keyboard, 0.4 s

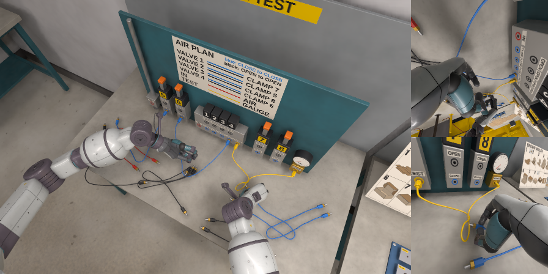R 163 1136 326, -9 95 29, 93 -3 38, 0, tips 24 43 133, 27 71 135, 9 54 84. L -65 1020 455, 96 4 -29, 4 -100 -1, 9, tips 24 -37 133, 26 -79 135, 9 -54 93. Base. Camera 1949, -3 88 47, 100 3 0

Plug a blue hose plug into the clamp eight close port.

R> d2 r15 s5
